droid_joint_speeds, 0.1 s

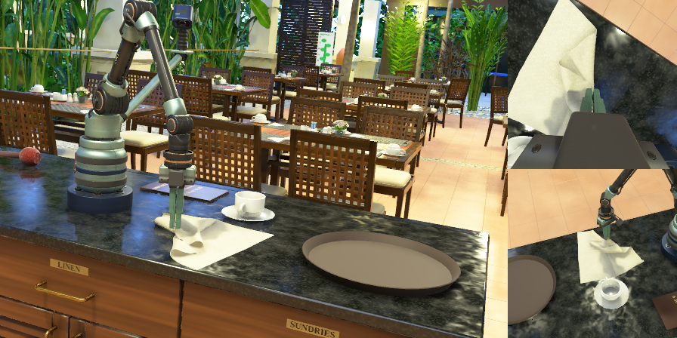R joints 25 23 124 32 42, 318 -148 48, 1 -1 -100, -92 -39 -1, 2. Camera 968 -1354 492, -35 91 -21, 92 37 8

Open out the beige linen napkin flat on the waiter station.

[0.27, -0.33, 0.38, -0.05, 0.08, 0.93]
